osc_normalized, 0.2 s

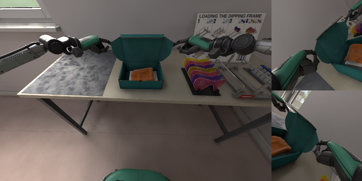R 670 -200 147, 43 30 -85, 70 49 53, 0, tips 33 78 94, 29 110 121, 5 40 64, -10 38 59, -22 37 54. L 667 201 147, 44 -29 -85, -71 46 -53, 0, tips 32 -78 95, 29 -110 121, 5 -40 64, -10 -37 58, -22 -37 55. Base. Head 3 34. Camera 192 5 392, 67 5 -74, 6 -100 -1

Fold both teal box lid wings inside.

[-0.032, 0.026, -0.003, 0.001, 0.002, -0.023, 1.00, 0.000, 0.000, 0.000, 0.000, 0.000, 0.000, 0.000, 0.000, 0.000, 0.000, 0.000, 0.000, 0.000, 0.000, 0.000, -0.030, -0.013, -0.006, 0.000, 0.000, 0.000, 1.00, 0.000, 0.000, 0.000, 0.000, 0.000, 0.000, 0.000, 0.000, 0.000, 0.000, 0.000, 0.000, 0.000, 0.000, 0.000, 0.000, 0.000, 0.000, 0.000, 0.000]
